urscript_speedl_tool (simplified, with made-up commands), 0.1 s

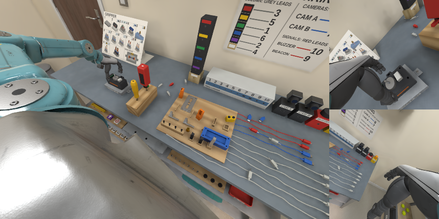R 547 165 -163, 0 100 0, 71 0 71, 96, tips 15 -12 123, 21 106 124, 4 106 125. L -298 470 628, -6 100 2, -53 -1 -85, 73, tips 15 -3 125, 21 -91 125, 4 -91 126. Base. Head 45 52. Camera 570, 0 79 61, 100 0 0

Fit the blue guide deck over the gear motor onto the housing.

right: speedl(in_tool([0.000, 0.000, 0.000, 0.00, 0.00, 0.00]), a=5)
right: rq_move(0)
right: set_thumb([0.000, 0.000, 0.000])
right: set_index([0.000, 0.000, 0.000])
right: set_middle([0.000, 0.000, 0.000])
left: speedl(in_tool([0.012, -0.007, -0.195, 0.00, 0.00, 0.00]), a=5)
left: rq_move(59)
left: set_thumb([0.000, 0.000, 0.000])
left: set_index([0.000, 0.000, 0.000])
left: set_middle([0.000, 0.000, 0.000])
set_base([0.000, 0.000, 0.00])
set_head([0.00, 0.00])
